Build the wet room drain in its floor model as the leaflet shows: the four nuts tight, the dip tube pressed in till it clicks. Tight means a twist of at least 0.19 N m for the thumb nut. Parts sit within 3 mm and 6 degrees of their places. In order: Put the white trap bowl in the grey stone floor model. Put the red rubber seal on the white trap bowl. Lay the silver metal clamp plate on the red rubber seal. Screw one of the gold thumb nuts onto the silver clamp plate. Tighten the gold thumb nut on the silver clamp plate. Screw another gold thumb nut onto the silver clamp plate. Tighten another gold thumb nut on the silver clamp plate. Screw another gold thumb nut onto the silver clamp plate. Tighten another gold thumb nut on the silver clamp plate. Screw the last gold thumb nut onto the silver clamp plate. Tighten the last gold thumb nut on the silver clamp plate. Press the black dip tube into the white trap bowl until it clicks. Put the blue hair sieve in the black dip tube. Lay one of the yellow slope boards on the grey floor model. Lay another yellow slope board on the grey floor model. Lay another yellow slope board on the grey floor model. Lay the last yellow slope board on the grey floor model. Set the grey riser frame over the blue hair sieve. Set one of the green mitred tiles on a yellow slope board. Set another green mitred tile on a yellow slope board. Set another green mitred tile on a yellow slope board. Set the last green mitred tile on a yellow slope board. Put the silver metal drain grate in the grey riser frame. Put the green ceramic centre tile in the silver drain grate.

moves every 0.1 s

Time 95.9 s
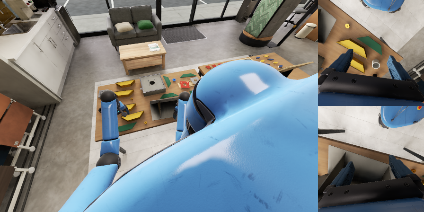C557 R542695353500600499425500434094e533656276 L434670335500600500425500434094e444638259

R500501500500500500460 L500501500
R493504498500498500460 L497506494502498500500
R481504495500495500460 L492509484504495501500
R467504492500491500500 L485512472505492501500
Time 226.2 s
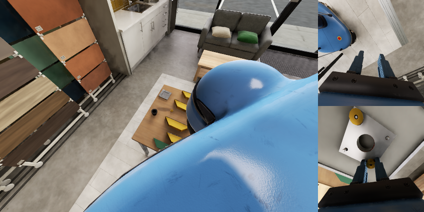C557 R650697359500600500484500599024e585629314 L390710155500600500405500468040e452656206

R499503500500553500500
R499503500500553500500
R499503500500554500500
R498503500500553500500
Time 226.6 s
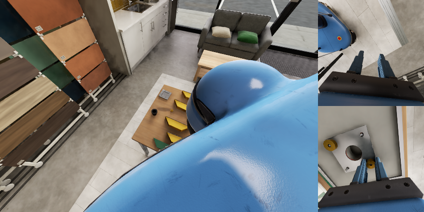C557 R650697359500600500561500579024e585629314 L390710155500600500405500468040e452656206

R498503500500553500500
R498503500500554500500
R499503500500554501500
R499503500500553501500
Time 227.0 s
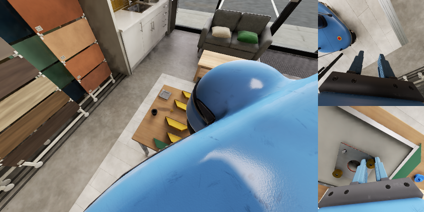C557 R650697359500600500600500509024e585629314 L390710155500600500405500468040e452656206

R499503500500553500500
R499503500500554500500
R499503500499550500514
R499503500499530500510
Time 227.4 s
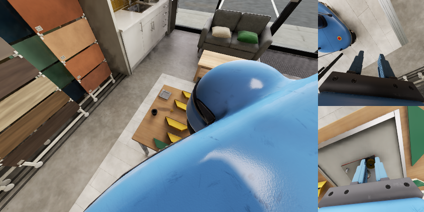C557 R650697359500600500579500439024e585629314 L390710155500600500405500468040e452656206

R499503500500510500500
hold
hold
hold
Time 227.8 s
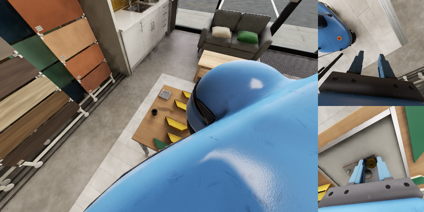C557 R650697359500600500577500436034e585629314 L390710155500600500405500468040e452656206

R500504500500496500500
R500504500500477500500
R500504500500457500500
R500504500500448500500
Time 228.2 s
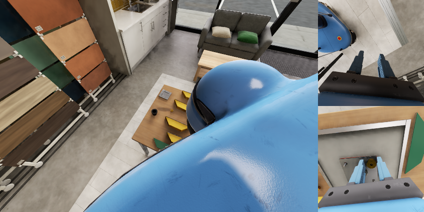C557 R650697359500600500594500465034e585629314 L390710155500600500405500468040e452656206

R500504500500446500500
R500503500501447500500
R500503500501447500500
R500504500500447500500
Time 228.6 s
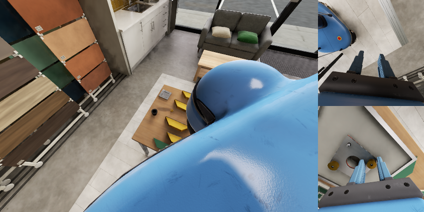C557 R650697359500600501584500554034e585629313 L390710155500600500405500468040e452656206

R500504500500446500500
R500504500500446500500
R500504500500447500500
R500503500500447500500
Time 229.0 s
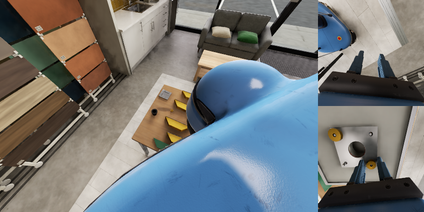C557 R650697359500600500518500598034e585629313 L390710155500600500405500468040e452656206

R501503500500447500500
R500504500500446500500
R500504500500447500500
R500504500500447500500
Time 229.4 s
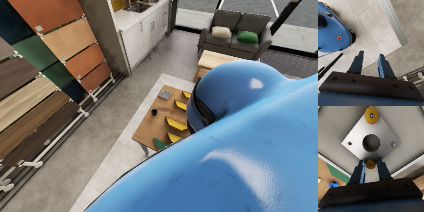C557 R650697359499600500448500585034e585629314 L390710155500600500405500468040e452656206

R500503500500447500500
R500504499500447500500
R500504499500447500500
R500504500500446500500
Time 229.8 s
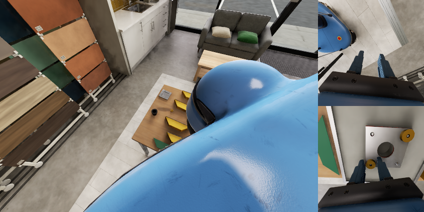C557 R650697359499600500401499510034e585629314 L390710155500600500405500468040e452656206

R500504501500446500500
R500504500500447500500
R500504500500447500500
R499504500500447500500
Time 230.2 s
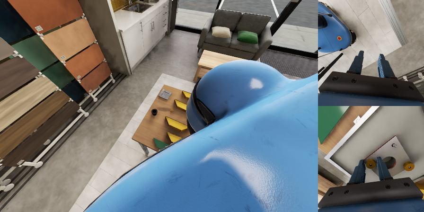C557 R650697359500600499425499434034e585629314 L390710155500600500405500468040e452656206

R500503500500447500500
R500503500500447500500
R500503500501447500500
R500504500501446500500
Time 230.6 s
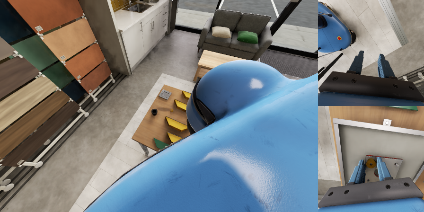C557 R650697359500600500487500401034e585629314 L390710155500600500405500468040e452656206

R500504500500450500500
R500504500500470500500
R500504500500490500500
hold
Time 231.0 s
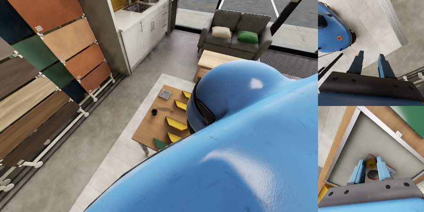C557 R650697359500600500534500406034e585629314 L390710155500600500405500468040e452656206

R500504500500500500466
hold
hold
hold
hold
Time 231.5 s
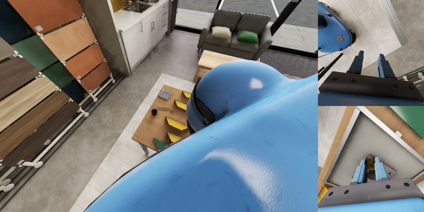C557 R650697359500600500534500406024e585629314 L390710155500600500405500468040e452656206

hold
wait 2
R499503500500523500500
R499503500500546500500
R499503500500553500500
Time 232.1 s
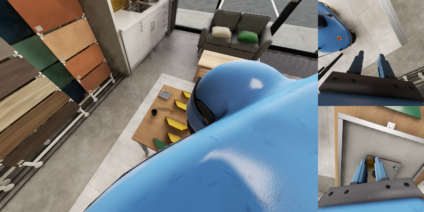C557 R650697359500600500490500400024e585629313 L390710155500600500405500468040e452656206

R499503500500553500500
R499503500500553500500
R499503500500554500500
R499503500500554500500
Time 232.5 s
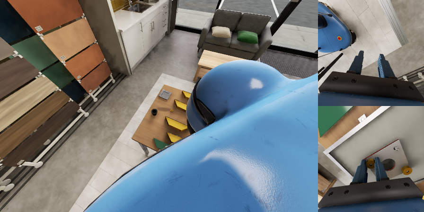C557 R650697359500600500420500439024e585629313 L390710155500600500405500468040e452656206

R499503500500553500500
R499503499500553500500
R499503499499553500500
R499503499499554500500
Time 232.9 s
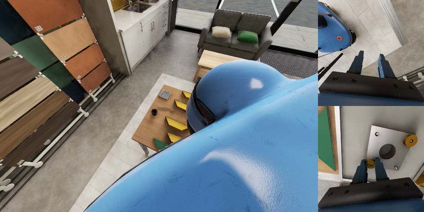C557 R650697359500600500401500517024e585629313 L390710155500600500405500468040e452656206

R499503499500554500500
R498503500500553500500
R498503500500553500500
R498503500500553501500
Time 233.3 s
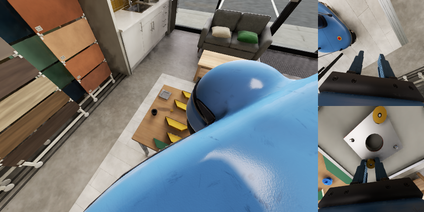C557 R650697359500600500445500584024e585629314 L390710155500600500405500468040e452656206

R498503500500553501500
R498503500500554500500
R498503500500554500500
R498503500500553500500
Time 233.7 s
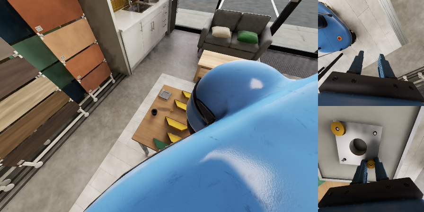C557 R650697359500600500524500597024e585629314 L390710155500600500405500468040e452656206

R498503500500553501500
R498503500500554501500
R498503500500554500500
R498503500500553500500
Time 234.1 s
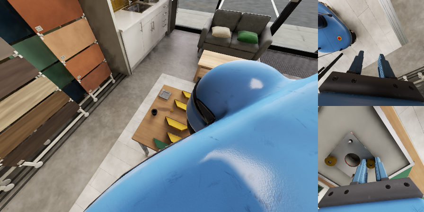C557 R650697359500600500588500548024e585629314 L390710155500600500405500468040e452656206

R498503501500553500500
R499503501500554500500
R499503501500553500500
R499503501500553500500
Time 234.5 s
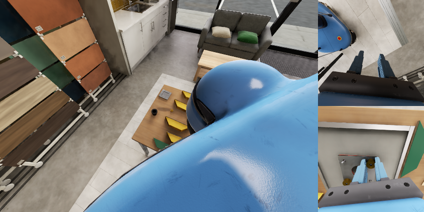C557 R650697359500600500598500479024e585629314 L390710155500600500405500468040e452656206

R499503501500550500515
R499503500500531500510
hold
R499503500500501500500
